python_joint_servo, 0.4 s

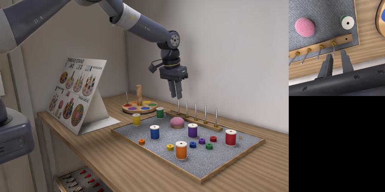R joints 13 68 46 1 56 -4, 707 -144 106, 18 -3 -98, 16 99 0, 22. Torso joints 589. Base. Camera -20 -650 333, 70 67 -25, 68 -73 -5
arm.servo_j([0.224, 1.184, 0.802, 0.018, 0.974, -0.072])
arm.gripper.move(0.022)
torso.move(0.589)
base.move(0.000, 0.000, 0.000)

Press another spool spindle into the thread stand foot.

arm.servo_j([0.237, 1.245, 0.774, 0.020, 0.930, -0.085])
